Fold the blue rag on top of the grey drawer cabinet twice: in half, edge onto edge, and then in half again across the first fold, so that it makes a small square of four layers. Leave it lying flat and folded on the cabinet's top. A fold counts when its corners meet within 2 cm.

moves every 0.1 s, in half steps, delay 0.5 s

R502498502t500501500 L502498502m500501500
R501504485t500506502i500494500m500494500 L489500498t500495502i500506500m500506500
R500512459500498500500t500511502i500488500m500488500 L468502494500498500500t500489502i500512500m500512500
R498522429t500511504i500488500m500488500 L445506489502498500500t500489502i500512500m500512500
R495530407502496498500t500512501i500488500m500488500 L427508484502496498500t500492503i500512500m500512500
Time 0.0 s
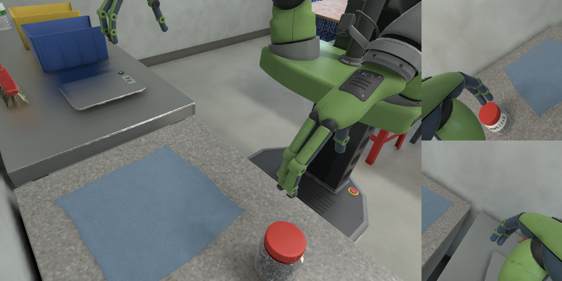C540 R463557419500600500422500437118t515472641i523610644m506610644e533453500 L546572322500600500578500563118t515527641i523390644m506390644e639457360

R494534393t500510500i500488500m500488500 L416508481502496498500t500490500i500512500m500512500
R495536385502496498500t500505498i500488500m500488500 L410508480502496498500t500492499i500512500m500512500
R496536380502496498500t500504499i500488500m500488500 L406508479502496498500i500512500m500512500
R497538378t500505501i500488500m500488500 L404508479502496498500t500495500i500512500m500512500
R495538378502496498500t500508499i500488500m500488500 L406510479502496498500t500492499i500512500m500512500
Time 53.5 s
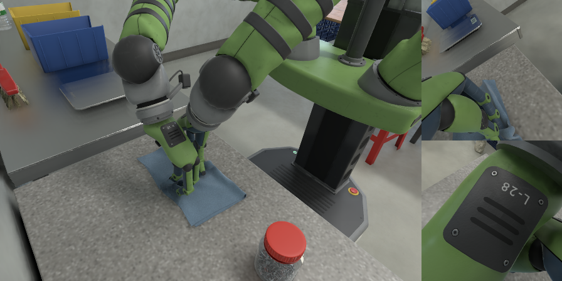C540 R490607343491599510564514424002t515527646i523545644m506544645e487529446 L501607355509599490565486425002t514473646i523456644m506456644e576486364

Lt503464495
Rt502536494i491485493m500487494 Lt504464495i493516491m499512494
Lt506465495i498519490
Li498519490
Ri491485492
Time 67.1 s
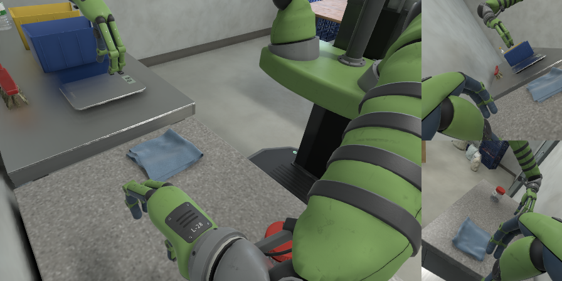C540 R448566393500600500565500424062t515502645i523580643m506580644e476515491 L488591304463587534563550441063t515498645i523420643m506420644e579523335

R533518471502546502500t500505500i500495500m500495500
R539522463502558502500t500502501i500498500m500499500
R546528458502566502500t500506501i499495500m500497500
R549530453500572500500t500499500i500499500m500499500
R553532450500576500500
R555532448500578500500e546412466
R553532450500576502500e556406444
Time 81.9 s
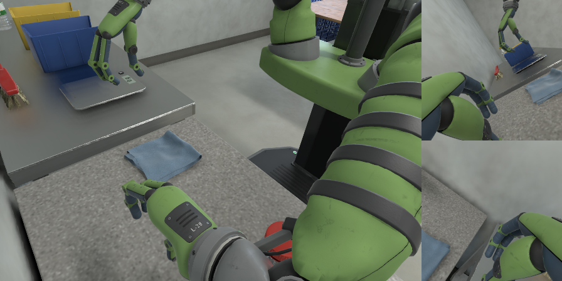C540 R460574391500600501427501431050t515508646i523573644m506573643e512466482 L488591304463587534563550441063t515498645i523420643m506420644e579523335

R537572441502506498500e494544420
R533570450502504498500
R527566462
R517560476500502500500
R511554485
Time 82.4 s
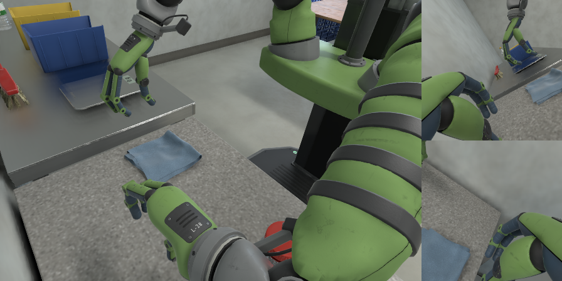C540 R468589378503600502424504436050t515508646i523573644m506573643e511472465 L488591304463587534563550441063t515498645i523420643m506420644e579523335

R507542493
R502532498
R502518502
hold
hold
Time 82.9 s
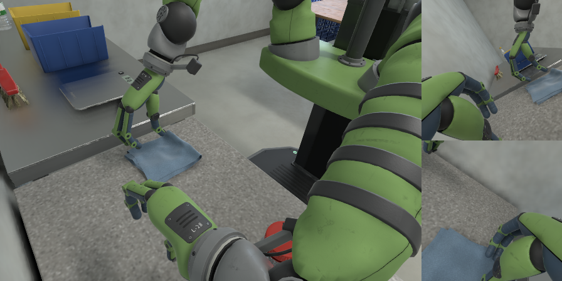C540 R473603370504600503422505437050t515508646i523573644m506573643e511480452 L488591304463587534563550441063t515498645i523420643m506420644e579523335

hold
Ri501500500
R502502502
R502502502500498500500
R504502501500492500500m500500501
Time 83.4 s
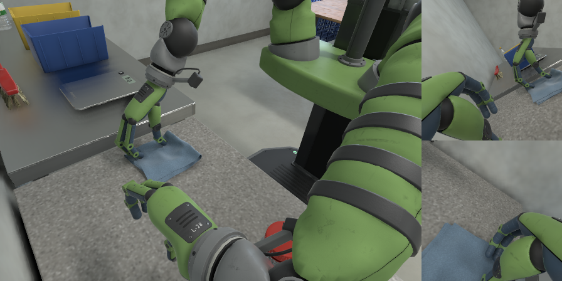C540 R473607370504600503422505437050t515508646i523573644m506573643e511482450 L488591304463587534563550441063t515498645i523420643m506420644e579523335

R508502500500484500500i500501501
R510502498500476500500
R514502497500468500500
R516502497502462498500
R520502498502456498500
R522502496500454498500
R522502496500452500500
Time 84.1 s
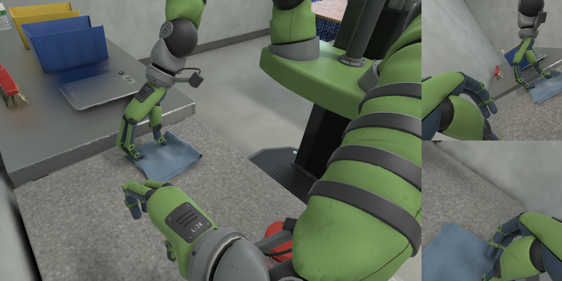C540 R473607369503600503426504433050t515508646i523573644m506573644e511482450 L488591304463587534563550441063t515498645i523420643m506420644e579524335

R520502496500452500500i500501500
R520502496500452500500m500501500
R520502500500452498500
R523502501500452498500
R524502505500452498500
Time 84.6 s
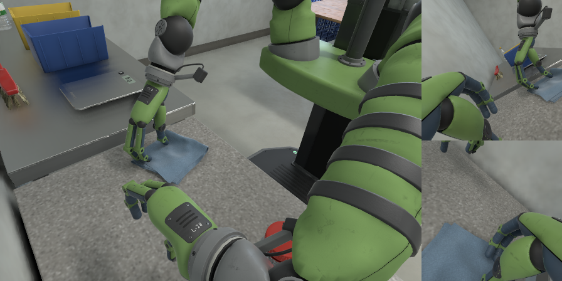C540 R477607368502600504450505413050t515508646i523573644m506573644e507483454 L488591304463587534563550441063t515498645i523420643m506420644e579524335

R524502507500452498500
R523502512500452498500
R523502514502452498500
R523502514502452500500
R523502514502452500500
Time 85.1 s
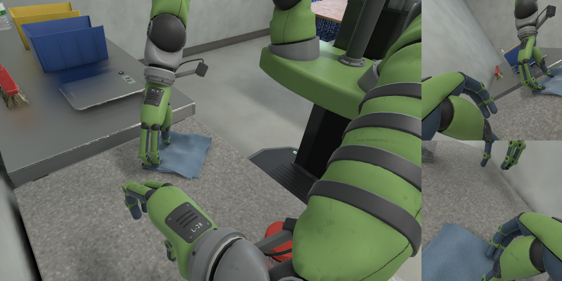C540 R480607367500600505479505402050t515508646i523573644m506573644e493492466 L488591304463587534563550441063t515498645i523420643m506420644e579523335

R523502514500452500500i501501501
R526502515500452498500
R528502519500452498500
R536502525502452500500
R541502532502456500500
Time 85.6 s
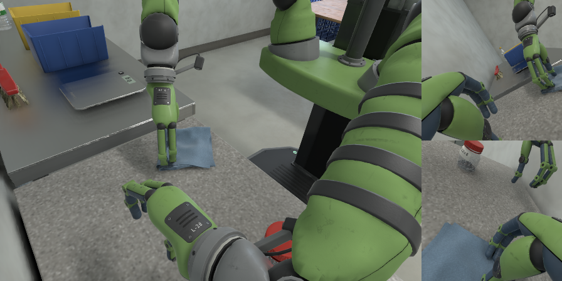C540 R485607369499600505516505401050t515508646i523573644m506573644e482507476 L488591304463587534563550441063t515498645i523420643m506420644e579523335

R547502537502460500500i500501500
R549502541502468500500
R552502542502474500500
R549502541m500500499
R547502537500490500500
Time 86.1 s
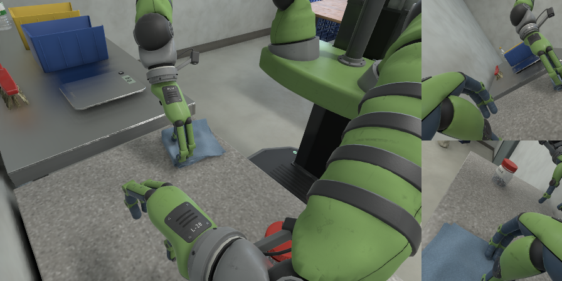C540 R491607373497600504548505412050t515508646i523573644m506574644e477518481 L488591304463587534563550441063t515498645i523420643m506420644e579523335

R539502533
R535502530500496500500
R530502526502498500500m500500501
R525502521
R517502515
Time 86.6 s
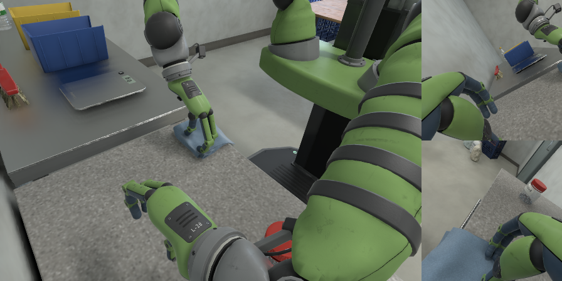C540 R501607381497600504562505421050t515508646i523573644m506573643e476518486 L488591304463587534563550441063t515498645i523420643m506420644e579523335

hold
hold
Rt499500500
hold
hold
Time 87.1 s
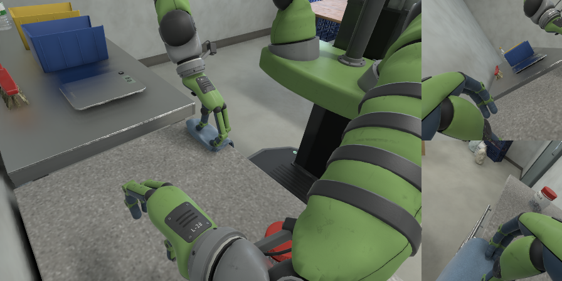C540 R506607385497600503563505422050t515508646i523573644m506573644e477515488 L488591304463587534563550441063t515498645i523420643m506420644e579524335

hold
L514480520500502500500
L528464537500504498500
Rt500501500 L543442559498506498500
R501502504t501501500 L551436569497506496500
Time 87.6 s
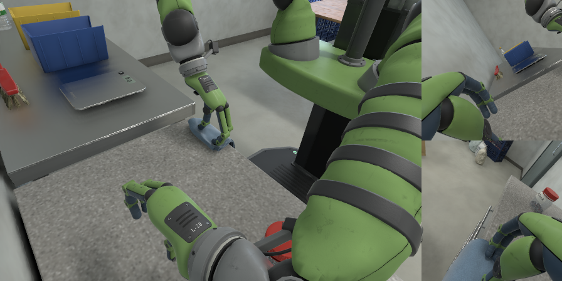C540 R507607386497600504563505422050t514508646i523573644m506573644e477515488 L488591304463587534563550441063t515498645i523420643m506420644e579524335

L561434579497506496500
L572442583500508498500
L583462587502508500500
L591484585507508503500
Rt500499500 L597500584507506505500
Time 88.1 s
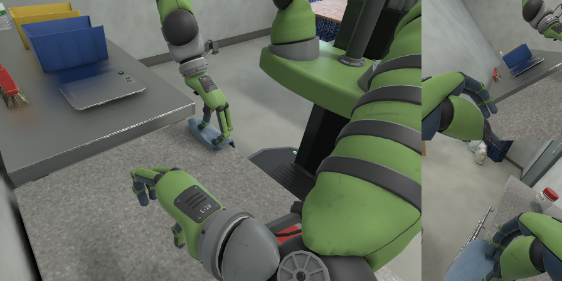C540 R507607386497600504563505422050t514508646i523573644m506573644e477515488 L492585310464587534562549439063t515498645i523420643m506420644e581508339

L601506583509506506500
L601510583509506506500
L598518580510506508500
L588538568514506509500
L576556554517504513500
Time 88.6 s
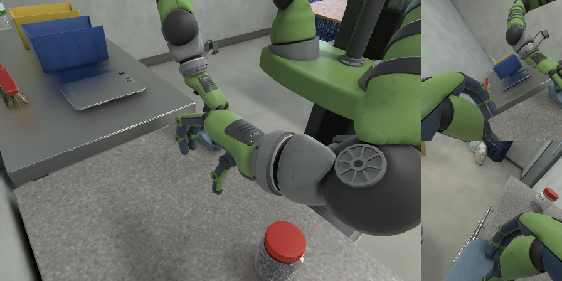C540 R507607386497600504563505422049t515509646i523573644m506573644e477515488 L508577327466587536559550437063t515498645i523420643m506420644e591486347

L561570536519502514500
L548570527519502514500
L539564519517500513500
L530552516513500512500
L520534510508500509500
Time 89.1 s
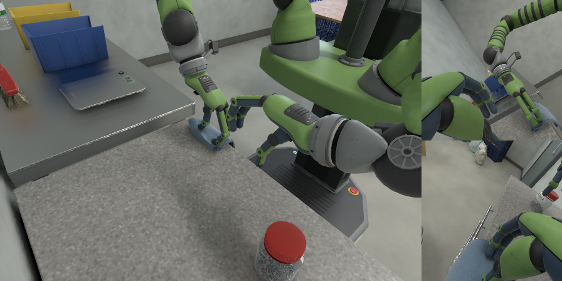C540 R507607386497600504563505422050t515508646i523573644m506573644e477515488 L527580344462582543554558439063t515498645i523420643m506420644e600479346

hold
hold
hold
hold
hold
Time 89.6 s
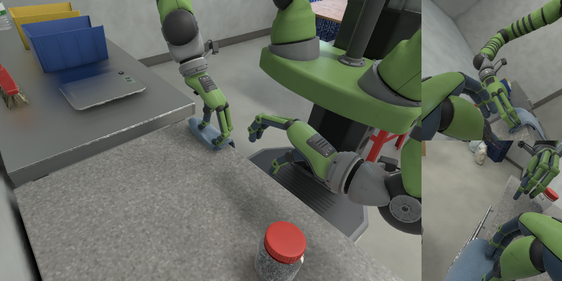C540 R507607386497600504563505422050t515508646i523573644m506573644e477515488 L536593350454572553547570446063t515498645i523420643m506420644e598490338

hold
Rt499500500 L500498502
hold
L498500502
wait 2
Rt500501500i500500501
hold
Lt506497501i500496501
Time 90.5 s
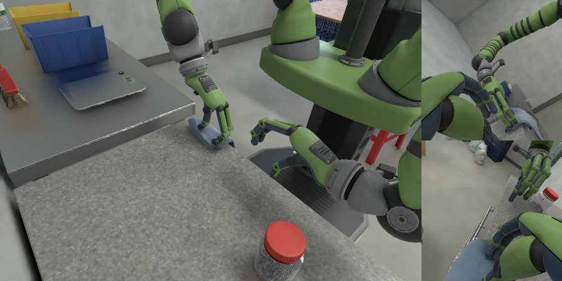C540 R507607386497600504563505422050t514508646i523573644m506573644e477515488 L536595350454570554546571447063t515498645i523420643m506420644e598490337

Ri500501500 Lt538478499i501479502m500488503
Rt500499500m500501500 Lt563445484i503446490m499457504
Lt558418461i503430473m498425488
Lt517410445i502445470m498425473
Lt491437455i501473479
Lt476465477i501491491
Rm500500501 Lt488490496i501499499m500499498
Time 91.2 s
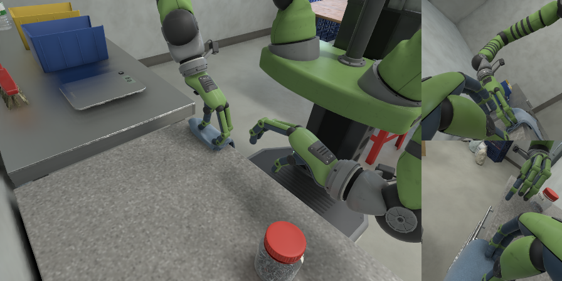C540 R507607386497600504563505422050t514508646i523573644m506573644e477515488 L536595350454570554546571447061t569461638i525380641m506390649e598491337

Rt501500500 Lt492501507i501510510m500528519
Lt490512515i502520517m500600523
Lt481519518i502533524m501635473
Lt471521513i502526517m501602426
Rm500501500 Lt477514506m501540431
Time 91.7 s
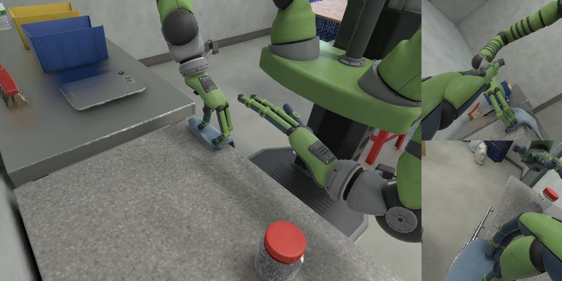C540 R507607386497600504563505422050t514508646i523573644m506573644e477515488 L536595350454570554546571447032t568381586i527338614m505329622e598491337

Lt490514502
Lt497512498m500500491
Lt497512495i501507503m500498494
R500502502502500500500 L507496505504498497500t497509499
R500502502503500495500 L515494511511496496500t498505500
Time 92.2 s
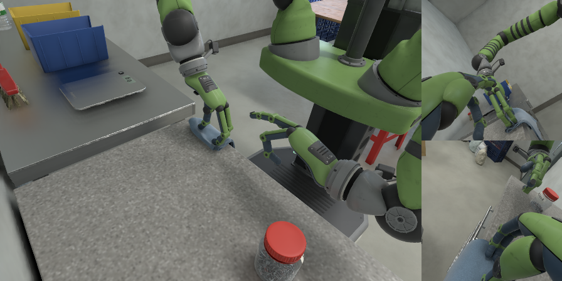C540 R507607386497600504563505422050t515508646i523573644m506573644e477515488 L536595350454571554546571447000t539396611i527372639m506472575e598491337

R498502500505500493500 L522490520519492492500i500502501
R498502500506500491500 L530488528524488489500
R498500500507500493500 L538484535530486488500
R498500500506500491500 L543482540534484487500
R498500500506500491500t500501500 L545482542538482484500
